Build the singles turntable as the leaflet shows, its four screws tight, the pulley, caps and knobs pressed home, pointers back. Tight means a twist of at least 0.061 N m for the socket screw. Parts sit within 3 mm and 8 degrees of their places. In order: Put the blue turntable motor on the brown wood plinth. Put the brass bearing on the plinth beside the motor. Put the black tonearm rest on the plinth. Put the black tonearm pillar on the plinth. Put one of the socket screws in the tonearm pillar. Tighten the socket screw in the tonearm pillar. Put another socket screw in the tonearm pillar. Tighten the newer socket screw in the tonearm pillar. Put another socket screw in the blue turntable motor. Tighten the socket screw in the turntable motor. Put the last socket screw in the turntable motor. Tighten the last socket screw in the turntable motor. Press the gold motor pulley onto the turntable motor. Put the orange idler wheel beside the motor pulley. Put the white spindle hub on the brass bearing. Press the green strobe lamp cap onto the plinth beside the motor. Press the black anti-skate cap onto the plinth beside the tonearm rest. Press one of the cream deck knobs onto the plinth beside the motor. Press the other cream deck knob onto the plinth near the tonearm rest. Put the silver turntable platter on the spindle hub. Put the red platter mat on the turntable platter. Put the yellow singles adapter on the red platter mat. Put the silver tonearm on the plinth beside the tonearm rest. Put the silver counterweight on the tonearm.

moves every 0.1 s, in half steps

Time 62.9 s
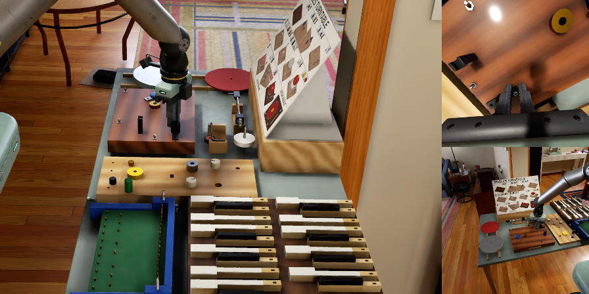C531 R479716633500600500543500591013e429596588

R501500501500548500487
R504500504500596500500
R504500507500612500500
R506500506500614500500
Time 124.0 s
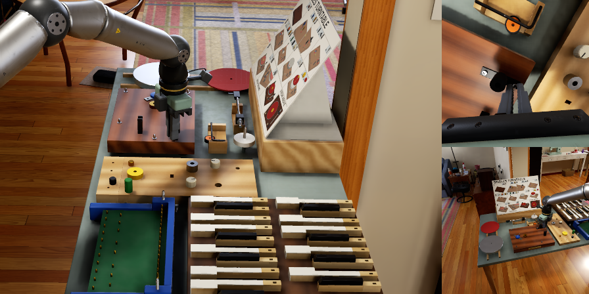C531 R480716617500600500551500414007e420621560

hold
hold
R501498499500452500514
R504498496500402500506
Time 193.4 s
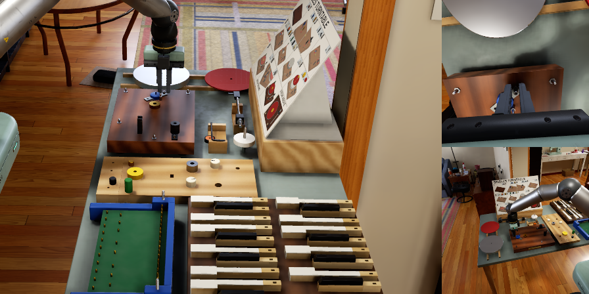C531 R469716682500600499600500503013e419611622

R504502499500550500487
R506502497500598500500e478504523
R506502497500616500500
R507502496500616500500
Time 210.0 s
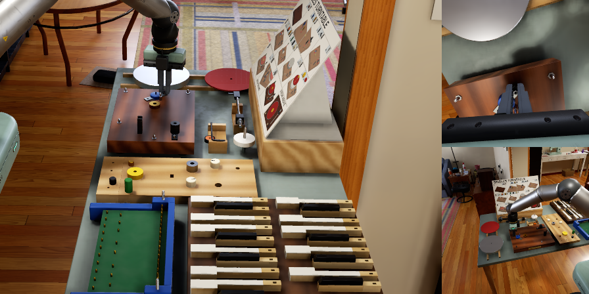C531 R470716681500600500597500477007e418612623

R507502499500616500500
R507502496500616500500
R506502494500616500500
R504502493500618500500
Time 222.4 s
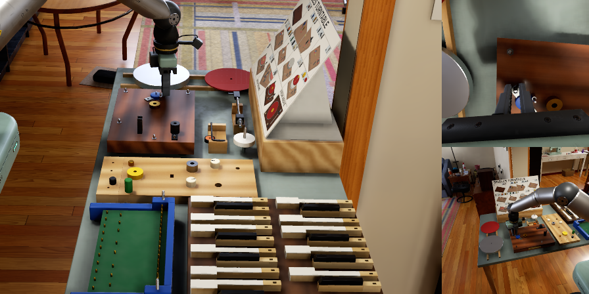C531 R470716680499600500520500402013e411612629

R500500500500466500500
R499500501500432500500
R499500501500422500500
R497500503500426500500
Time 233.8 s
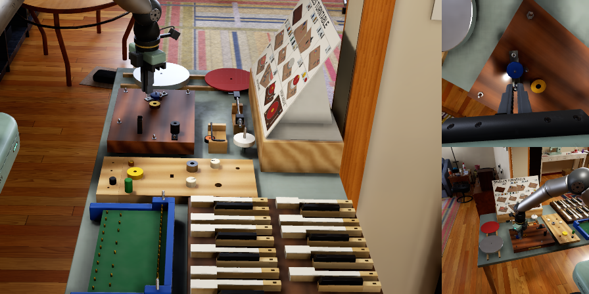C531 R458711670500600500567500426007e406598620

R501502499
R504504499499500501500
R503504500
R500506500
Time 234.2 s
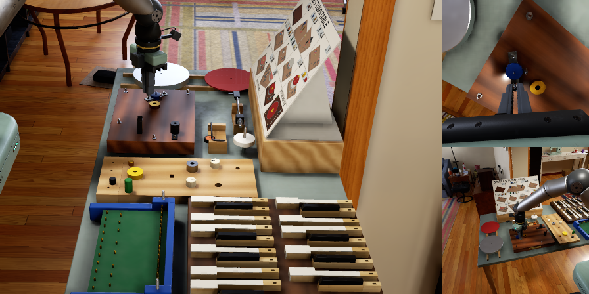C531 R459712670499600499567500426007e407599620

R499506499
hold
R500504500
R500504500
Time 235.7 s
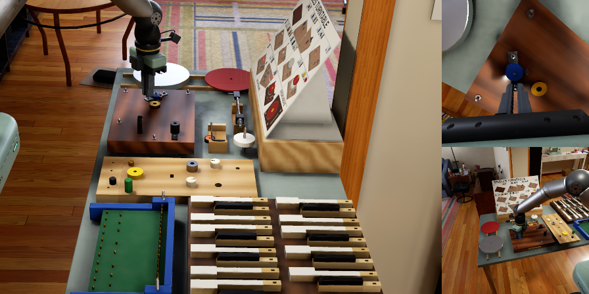C531 R459713670499600499567500426007e407600621

R499508501
R499514501503500500500
R499512501
hold
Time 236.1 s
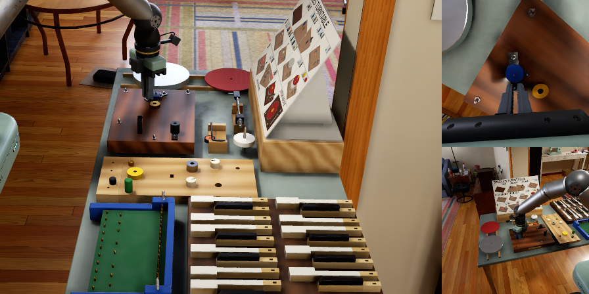C531 R459715670500600500567500426007e408601621

hold
R499502499500500500514
R499502499500500500506
hold
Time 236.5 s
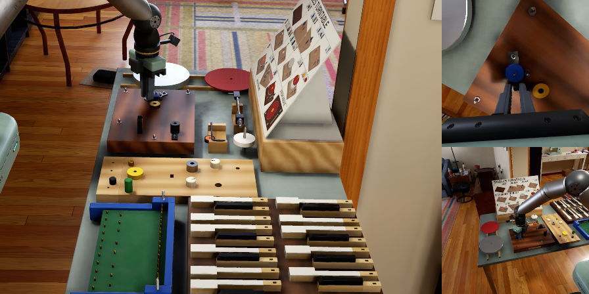C531 R458715670500600500567500426013e407601621

R501500501
R500500497500474500500
R496502490500428500500
R496502487500396500500
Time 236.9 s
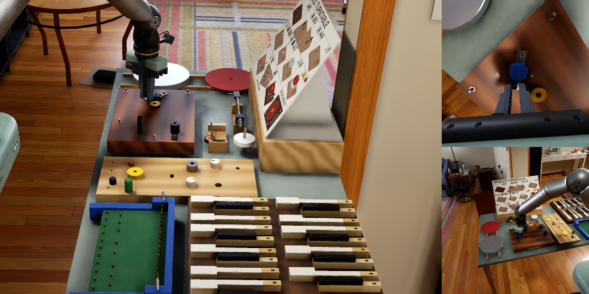C531 R458716669500600500589500454013e409600619

R501502493499388499500
R504500499499412499500
R503500500500458500500
hold
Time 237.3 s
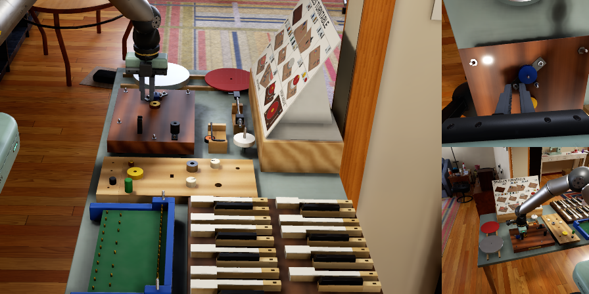C531 R458716669500600500600500503013e414600614

hold
hold
R497500500500550500487
R494500503500600500500
R493500504500616500500
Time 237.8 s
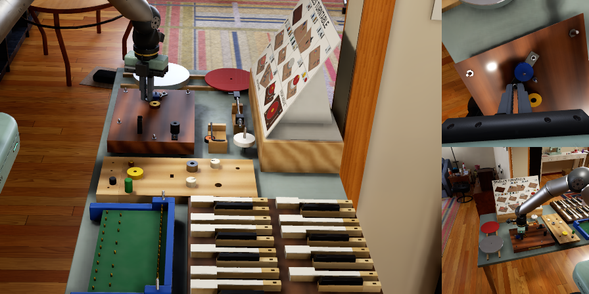C531 R458716669500600500594500467007e411599617

R493500504500616500500
R494500506500616500500e462504533
R496498507500616500500e465508533
R499498507500618500500e468510530
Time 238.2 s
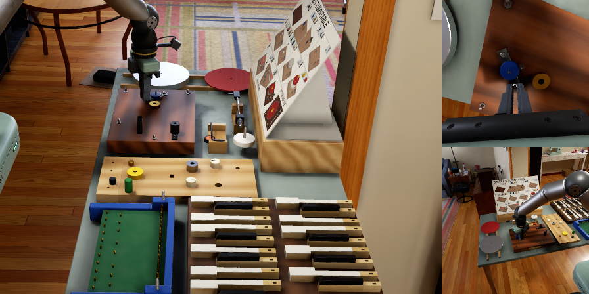C531 R457716670500600500544500410007e404600624

R499498507500608500500
R500498503500566500500
R500498500501524499500
hold
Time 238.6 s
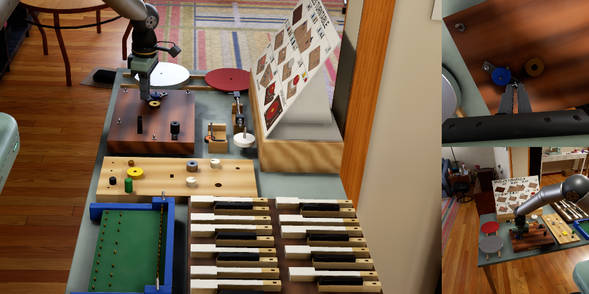C531 R457716671500600500482500402007e400602627

hold
R499498496499450501514
R499498493499400501506
R501500493500384500500
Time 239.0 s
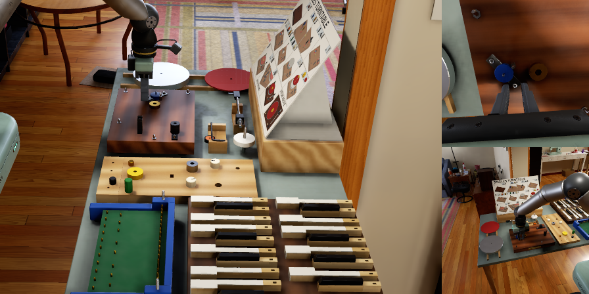C531 R457716670499600500518500402013e403601624

R504502493500382500500
R506500494500384500500
R507498496500384500500e530496476
R506498497500384500500e530500476
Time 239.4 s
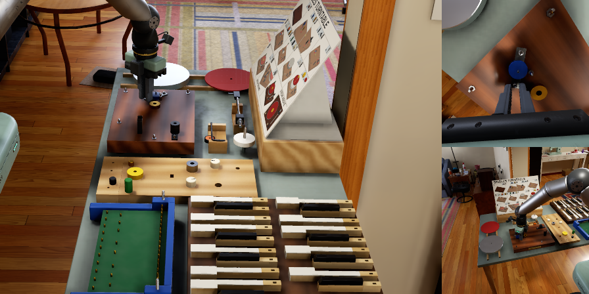C531 R458716669500600499588500453013e410599618

R507500499500392500500
R506500497500432500500
hold
hold
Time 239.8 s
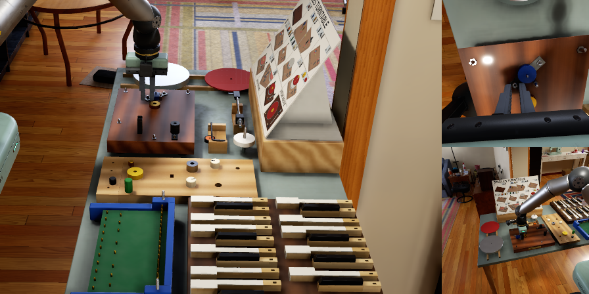C531 R459716668500600500600500503013e414600614

R500500500500500500500
hold
hold
R496502501500550500487
R493502501500600500500
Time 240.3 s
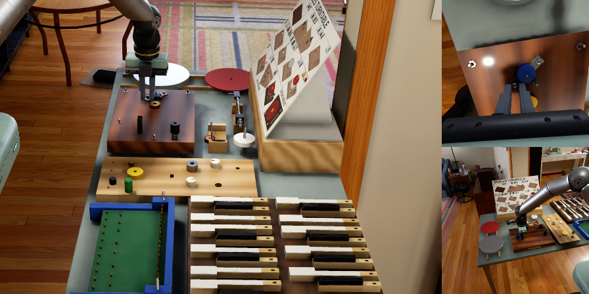C531 R459716668500600499599500488011e413600615

R493500504500616500500
R494500506500616500500
R497500506500616500500e465506533
R499500507500616500500
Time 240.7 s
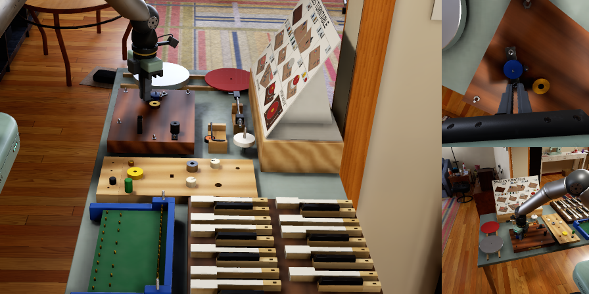C531 R457716669499600499554500416007e406600622

R501500507500616500500
R501500507501608499500
R501500504501568499500
R501500501500524500500
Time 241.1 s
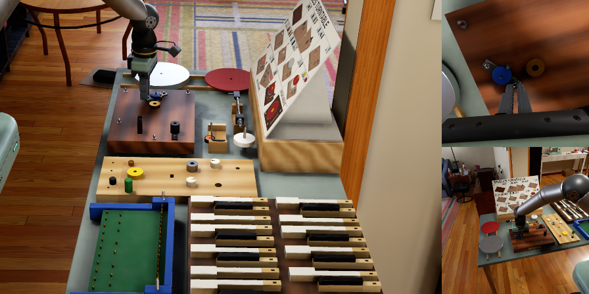C531 R457716671499600500486500401007e400602627

hold
hold
R501500496501450499515
R503502491501400499506
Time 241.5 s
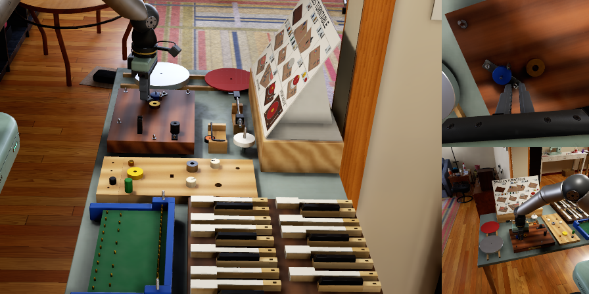C531 R457716671499600500497500400022e401601626

R503502491500384500500
R503500494500384500500e527494476
R503498494500384500500
R504498496500384500500
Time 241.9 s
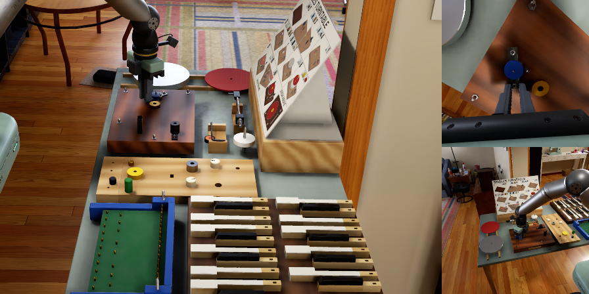C531 R457716669500600500575500434013e408600620

R507500496500384500500
R507500499500392500500
R504500499500432500500
R501500499500476500500
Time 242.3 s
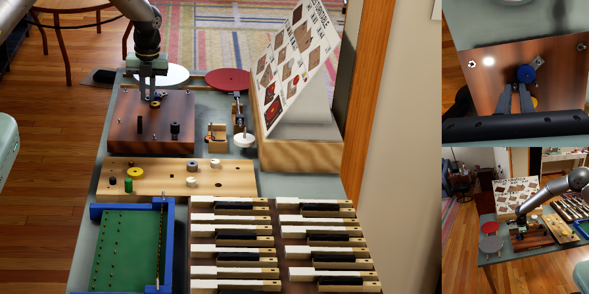C531 R459716668500600500600500501013e414600614

hold
hold
R499500501500550500487
R494500503500600500500
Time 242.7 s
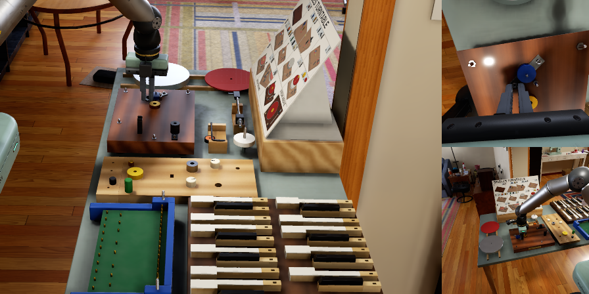C531 R458716668500600500599500488007e413600615

R493500504500616500500
R494500506500618500500
R497500506500618500500
R499500507500618500500e462508536
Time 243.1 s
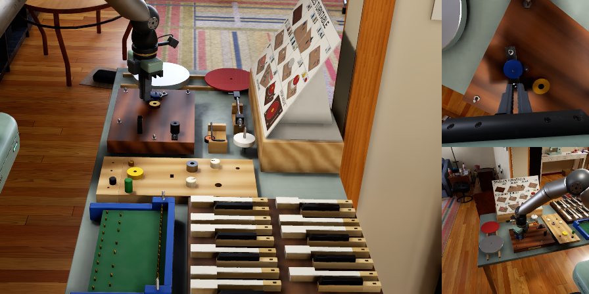C531 R457716669499600500554500416007e406600621

R500500508500618500500
R501500507499610499500
R504500504499568499500
hold
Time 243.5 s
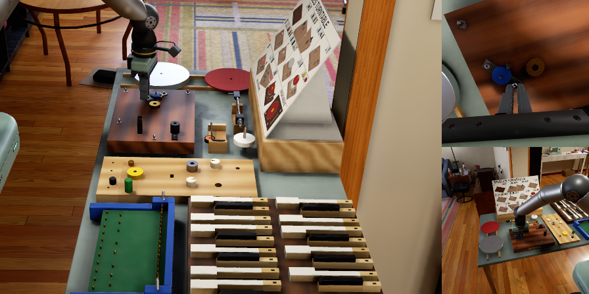C531 R457716671499600500483500401007e400602627

hold
hold
R503500494500450500514
R503500491500400500506
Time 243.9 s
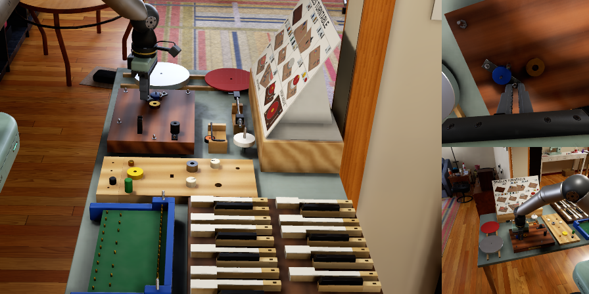C531 R457716670499600500496500400021e401602626

R503500491500384500500
R501498496500382500500
R504498496500382500500
R506498494500384500500
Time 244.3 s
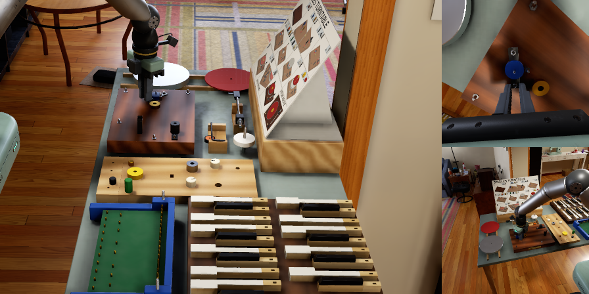C531 R457716669499600499568500427013e408600620

R507500496500384500500
R507500499501392501500e528502477
R506500500501434501500
R501500501500476500500
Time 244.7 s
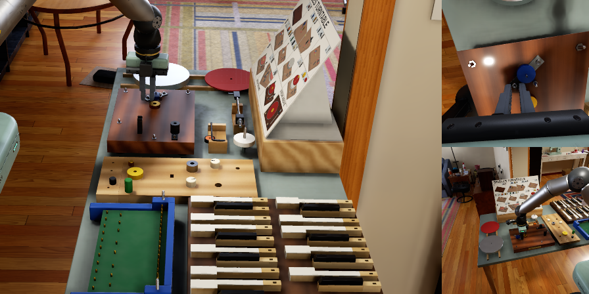C531 R459716669500600500600500501013e414600615

hold
hold
R496500499500550500487
R494502500500600500500
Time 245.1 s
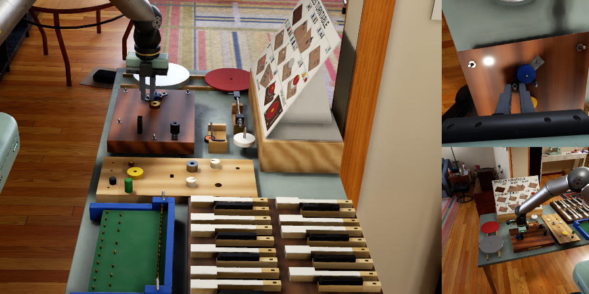C531 R459716669500600499600500498013e413600616

R492500503500616500500
R496500504500618500500
R497500506500618500500
R499500507500616500500
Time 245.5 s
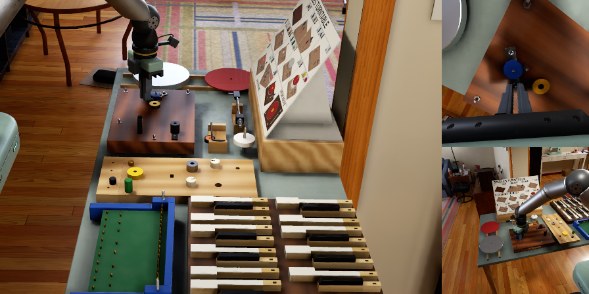C531 R457716669499600500553500415007e406600622

R499500507500616500500
R501500507499608499500
R501500504499568499500
hold
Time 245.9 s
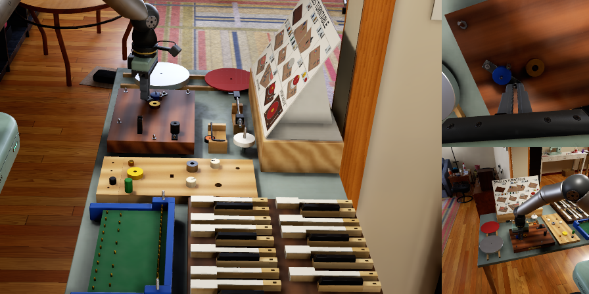C531 R457716671499600500483499401007e400602627

hold
hold
R501500496500450500514e508494491
R501500493500402500506
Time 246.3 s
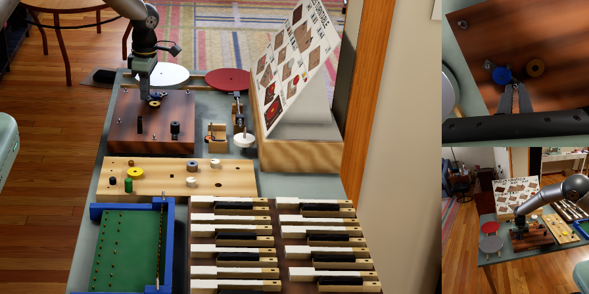C531 R457716670499600500497500400021e401601626

R501500493500384500500
R501500493500384500500
R504500493500384500500
R506500494500382500500
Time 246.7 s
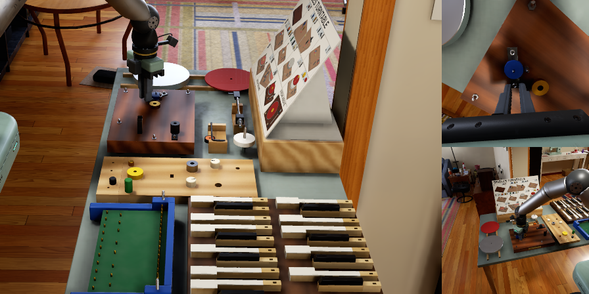C531 R457716669500600499567500426013e408599620

R507500496501382501500
R507498499500392500500e528502477
R506498500500434500500
R499500501500476500500
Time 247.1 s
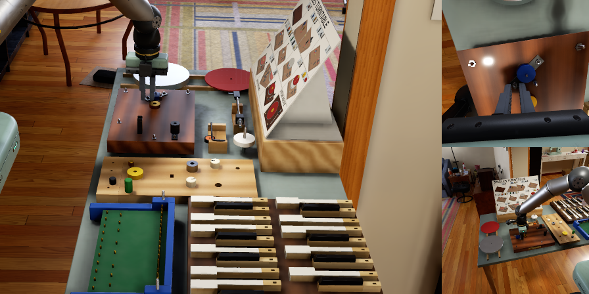C531 R459715669500600500600500501013e414599615

hold
R500500500
R500500500500510500487
R497502500500550500500
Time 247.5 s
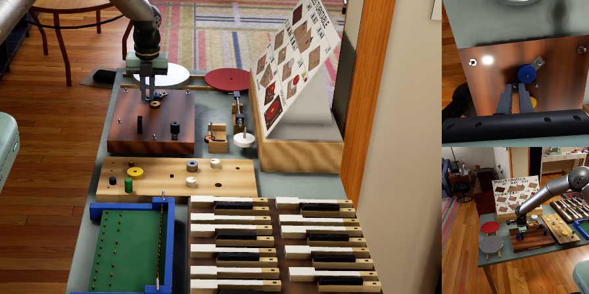C531 R459716668500600500600500501007e414599615

R494502500500594500500
R494502503500614500500
R494502503500616500500
R496502504500616500500
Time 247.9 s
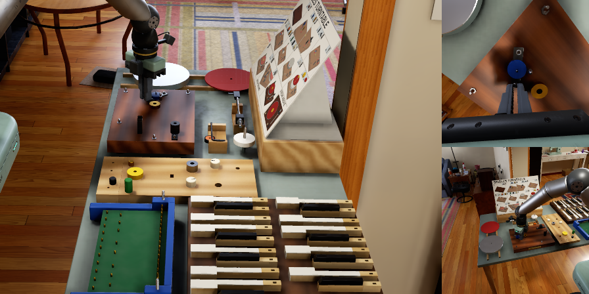C531 R457716669500600500571500430007e408599620

R497502506500616500500
R500500506500616500500e465512533
R500500506500610500500
R503500503500568500500
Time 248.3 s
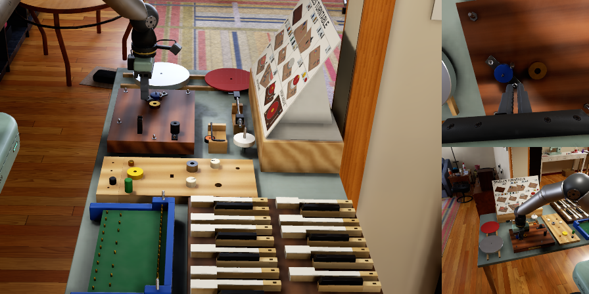C531 R457716670500600500502500400007e400601626

R503500500500522500500
R501500499500504500500
hold
hold
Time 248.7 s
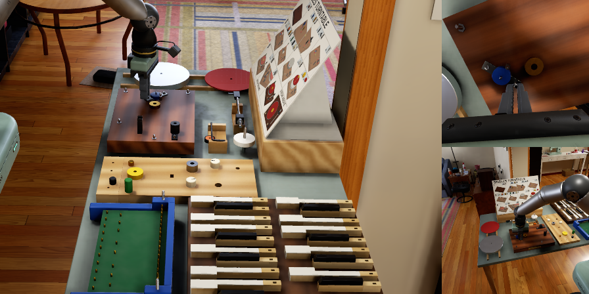C531 R457716671499600500481500402007e400602627

R503500494500448500514
R503500491500400500506
R503500491500384500500
R500500494500382500500
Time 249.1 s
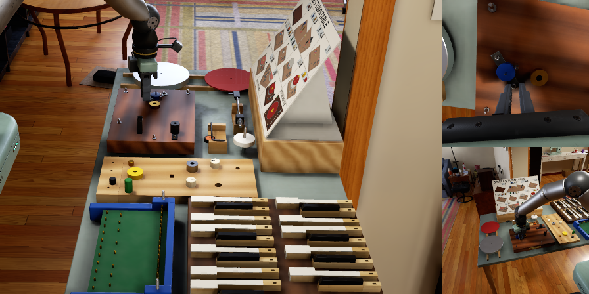C531 R457716669499600500539500408013e405600623

R504500496500382500500
R507500496500382500500e530498476
R507500496500384500500
R507500499500392500500
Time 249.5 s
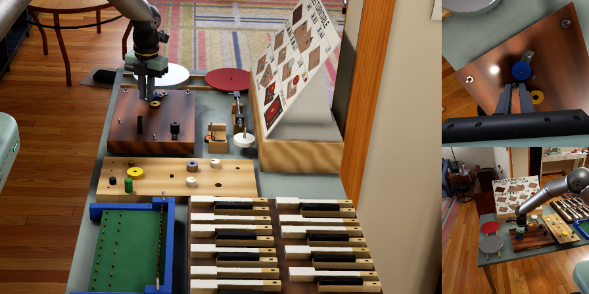C531 R458716668500600499596500473013e412599617

R506500500500434500500
R501500499500478500500
hold
R500500500
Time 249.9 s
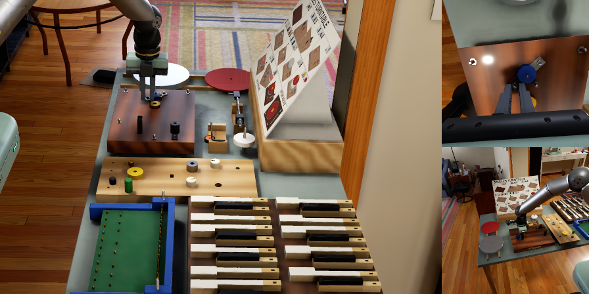C531 R459716668500600499600500503013e414600615

R499500501500508500487
R496500501500550500500
R493502501500594500500
R492502503500612500500
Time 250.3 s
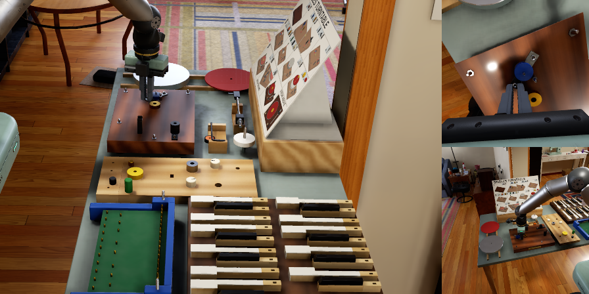C531 R458716669500600500594500466007e411599617

R493502504500616500500
R496502504500616500500
R497500506500616500500e463508534
R499500507500616500500
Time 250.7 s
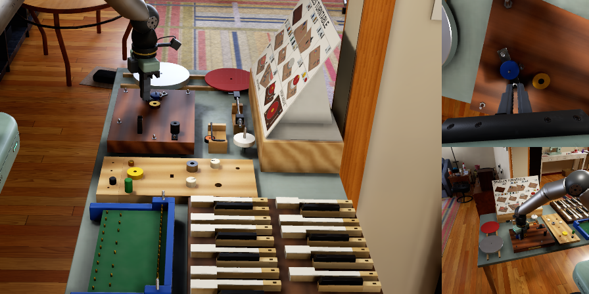C531 R457716670499600500534501406007e404600623

R500500506500610500500
R500500503500568500500
hold
hold
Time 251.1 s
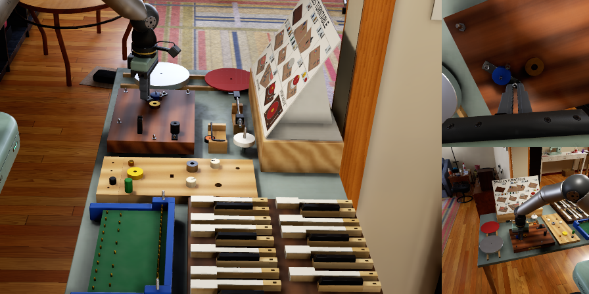C531 R457716671499600501482501402007e400602627

R500500500500500500500
hold
R500500497499492499514
R500502494499450499505
R500502494499406501500
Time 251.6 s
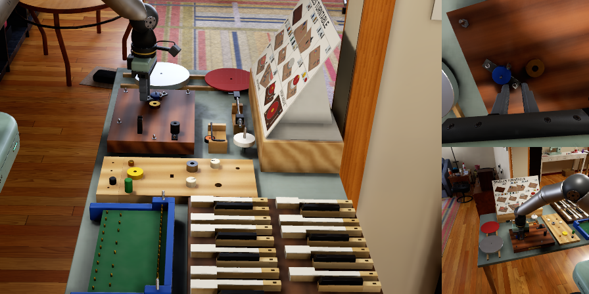C531 R457716670500600500498500400019e401601626

R503500494499388501500
R503498494500384500500
R506498494500382500500
R507498496500384500500
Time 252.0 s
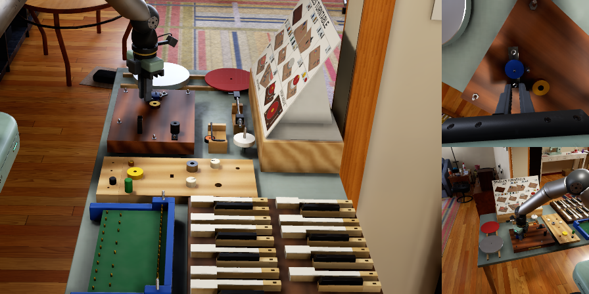C531 R457716669500600499576500435012e408600620

R506500497500384500500e530500476
R506500497500392500500
R504500499500432500500
hold
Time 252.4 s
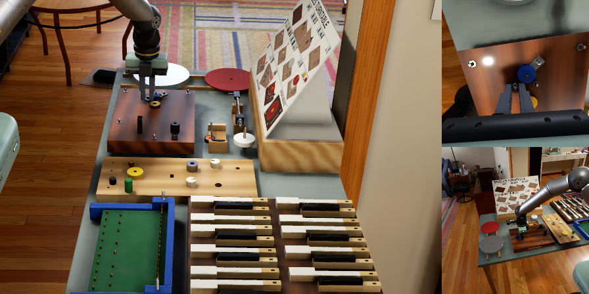C531 R459716669500600499600500499012e414600615

hold
hold
R497502500500550500488
R494502500500598500500
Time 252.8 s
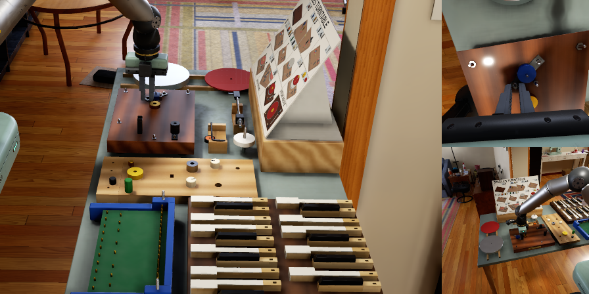C531 R458716668500600499599500488007e413599616

R493500504500616500500
R494500506500618500500
R496500507500616500500
R499500507500616500500e465508533
